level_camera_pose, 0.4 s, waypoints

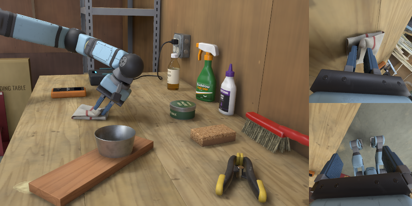R -375 112 526, 0 100 0, -49 0 -87, 94. L -165 306 914, -57 82 4, -82 -57 7, 20. Camera 337, 1 30 95, 100 -2 0
R406528382500600500451500413094 L459576478443582504418443507020

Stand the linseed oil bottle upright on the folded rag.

L461575478443582505418443507020
